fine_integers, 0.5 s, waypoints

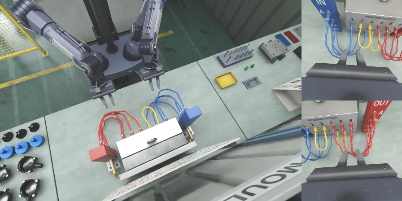R 476 -132 278, 51 0 -86, 0 -100 0, 26. L 477 128 277, 50 0 -86, 0 -100 0, 26. Base. Camera 819 -55 1019, -35 16 -92, 39 92 1
47588,-13153,27786,-30303,54,-8232,2614,47659,12760,27696,30322,-38,8172,2615,0,0,0

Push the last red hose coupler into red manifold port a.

47351,-13020,27838,-30290,37,-8186,2614,47506,12985,27821,30363,-19,8133,2615,-22,2,-1
